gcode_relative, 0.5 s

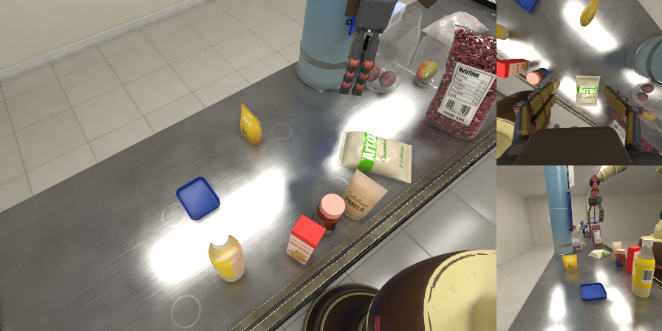R 344 -464 347, -1 -1 -100, -6 -100 1, 104. Camera 465 70 762, 13 -52 -84, -98 -18 -4

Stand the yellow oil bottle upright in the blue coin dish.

G91 G1 X55.1 Y93.9 Z-5.3 A0.1 B-0.2 C-7.8 S70.1
